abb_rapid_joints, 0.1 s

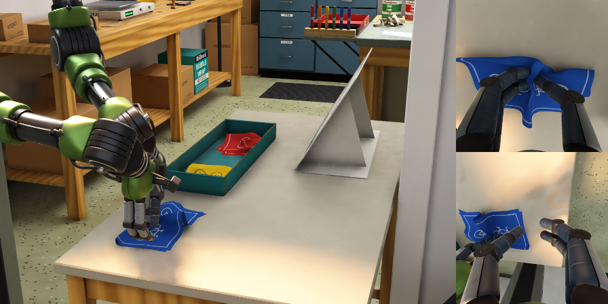R joints 6 4 82 52 -91 83, 484 -146 74, 0 21 -98, -1 -98 -21, 26, tips 0 -22 146, 12 21 147, -12 21 147. L joints -41 12 65 -30 -103 -50, 414 -4 16, -1 -2 -100, 3 100 -2, 4, tips 0 11 143, 12 -11 145, -12 -10 145. Torso joints 770. Base. Camera 1001 -1144 621, -31 89 -34, 94 33 -1
T_ROB_R: MoveAbsJ [5.8,4.0,82.0,51.8,-91.4,83.4], vmax, fine, tool0;
T_ROB_R: g_MoveTo 25.7;
T_ROB_R: Set_thumb [0.0,-22.0,145.7];
T_ROB_R: Set_index [11.5,20.9,147.0];
T_ROB_R: Set_middle [-11.5,20.8,146.6];
T_ROB_L: MoveAbsJ [-41.2,12.0,65.3,-29.5,-102.6,-50.5], vmax, fine, tool0;
T_ROB_L: g_MoveTo 3.8;
T_ROB_L: Set_thumb [0.0,10.5,143.1];
T_ROB_L: Set_index [11.5,-11.1,145.3];
T_ROB_L: Set_middle [-11.5,-9.5,144.8];
Set_torso [770.2];
Set_base [0.0,0.0,0.0];

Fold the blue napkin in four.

T_ROB_R: MoveAbsJ [4.7,3.8,82.3,52.4,-90.3,84.6], vmax, fine, tool0;
T_ROB_R: g_MoveTo 33.5;
T_ROB_R: Set_thumb [0.0,-26.0,145.7];
T_ROB_R: Set_index [11.5,24.9,147.0];
T_ROB_R: Set_middle [-11.5,24.8,146.6];
T_ROB_L: MoveAbsJ [-40.7,10.0,68.6,-28.8,-101.2,-50.4], vmax, fine, tool0;
T_ROB_L: g_MoveTo 0.0;
T_ROB_L: Set_thumb [0.0,6.0,141.3];
T_ROB_L: Set_index [11.5,-5.1,143.2];
T_ROB_L: Set_middle [-11.5,-6.5,143.9];
Set_base [0.0,-0.1,0.0];
